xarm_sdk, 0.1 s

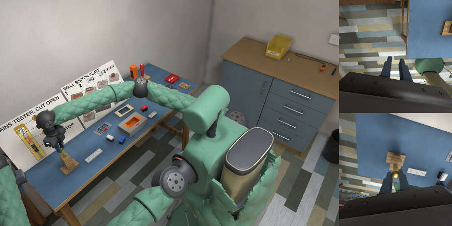R 649 474 991, 0 0 -100, 54 -84 0, 18. L 552 722 983, 0 0 -100, -17 -98 0, 20. Camera -308 646 1987, 51 -52 -69, -72 -70 0
right.set_servo_cartesian([648.6, 473.8, 991.2, -179.9, 0.1, 32.4])
right.set_gripper_position(142)
left.set_servo_cartesian([552.2, 722.5, 982.8, 180.0, -0.1, -10.1])
left.set_gripper_position(158)

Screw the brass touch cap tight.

right.set_servo_cartesian([648.3, 473.6, 990.5, -179.9, 0.1, 17.4])
right.set_gripper_position(101)
left.set_servo_cartesian([552.2, 722.4, 982.9, 180.0, -0.1, -10.1])
